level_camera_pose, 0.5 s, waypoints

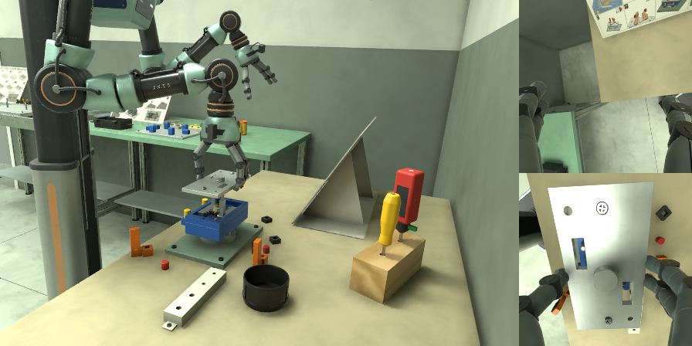R -82 260 825, -1 100 0, 93 1 -38, 81, tips 0 -50 146, 12 49 147, -12 49 147. L 8 78 1341, 47 88 5, -53 33 -78, 126, tips 0 75 145, 12 -74 147, -12 -74 147. Base. Camera 418, 1 28 96, 100 -5 0
R480565456499600500593501462081t500500500i500500500m500500500 L502519585547588505447533422126t500500500i500500500m500500500 B500500500

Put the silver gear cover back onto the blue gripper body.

R480569457499600500592501461067t500534494i500471497m500472497 L502520585547588505447533422126
